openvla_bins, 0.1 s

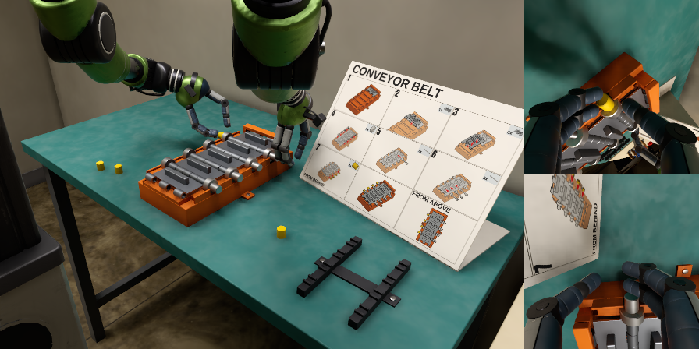R 72 -44 1022, 0 87 50, -67 37 -65, 24, tips 0 -21 146, 12 20 146, -12 20 147. L -111 -125 1138, 60 77 22, 80 -60 -6, 23, tips 0 21 146, 12 -18 146, -12 -22 147. Base. Camera 1379, 0 -87 -50

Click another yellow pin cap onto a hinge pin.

128 128 128 128 128 128 49 128 128 128 128 128 128 128 128 128 133 128 110 151 141 138 52 128 128 128 128 128 128 128 128 128 128 128 128
